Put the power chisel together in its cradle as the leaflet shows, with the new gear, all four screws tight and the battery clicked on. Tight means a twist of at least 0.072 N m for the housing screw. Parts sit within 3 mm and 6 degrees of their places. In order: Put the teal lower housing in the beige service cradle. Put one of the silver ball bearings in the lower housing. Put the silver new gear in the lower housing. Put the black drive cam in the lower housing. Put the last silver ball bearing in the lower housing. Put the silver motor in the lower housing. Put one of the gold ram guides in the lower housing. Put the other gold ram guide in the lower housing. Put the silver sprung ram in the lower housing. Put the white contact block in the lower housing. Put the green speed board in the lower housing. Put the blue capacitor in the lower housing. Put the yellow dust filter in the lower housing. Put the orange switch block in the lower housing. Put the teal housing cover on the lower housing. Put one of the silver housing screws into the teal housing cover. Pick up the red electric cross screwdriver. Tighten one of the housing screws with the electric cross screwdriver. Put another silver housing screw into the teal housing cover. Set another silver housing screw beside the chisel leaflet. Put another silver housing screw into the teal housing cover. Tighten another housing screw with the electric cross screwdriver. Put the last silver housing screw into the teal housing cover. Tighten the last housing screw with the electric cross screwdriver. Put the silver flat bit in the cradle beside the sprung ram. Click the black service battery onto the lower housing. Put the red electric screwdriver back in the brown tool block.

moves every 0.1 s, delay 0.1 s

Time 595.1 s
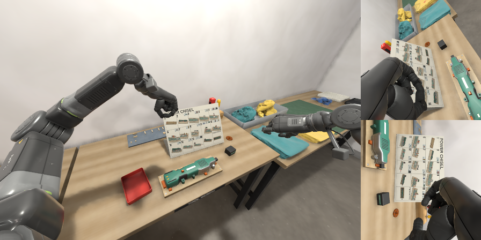C534 R600587352518582554406499533013t517527607i517567608m507543574r490540566l479539560e628573253 L486567353500600499419499441000t516457606i520451607m507457568r490459561l479460555e404556316 E520533

B541460548
B545457552
B547454554
B549452557
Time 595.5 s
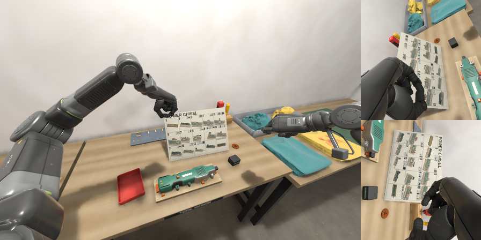C534 R600587352518582555406499533013t517527607i517567608m507543574r490540566l479539560e629573254 L485567353500600499419500441000t516457606i520451607m507457568r490459561l479460555e404556316 E520533

B551451559
B553450561
B554449561
B553449561
